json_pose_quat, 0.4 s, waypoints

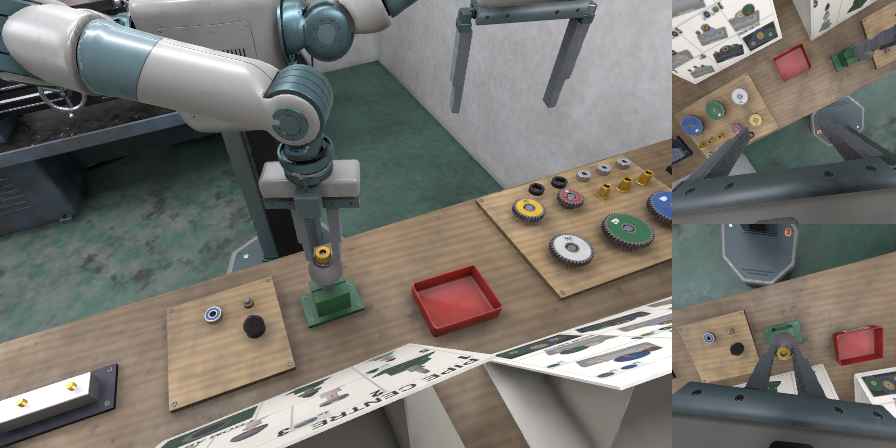R 523 234 162, 0 0 -100, 5 100 0, 33. L 377 517 326, 0 0 -100, 0 -100 0, 128. Base. Camera 917 305 644, -68 -8 -73, -2 100 -8
{"right": {"position": [0.523, 0.234, 0.162], "rotation": [0.000, 0.023, 1.000, 0.001], "gripper": 0.033}, "left": {"position": [0.377, 0.517, 0.326], "rotation": [0.001, 1.000, 0.000, -0.001], "gripper": 0.128}, "base": [0.000, 0.000, 0.000]}

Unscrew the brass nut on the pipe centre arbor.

{"right": {"rotation": [0.000, -0.219, 0.976, 0.000], "gripper": 0.014}}
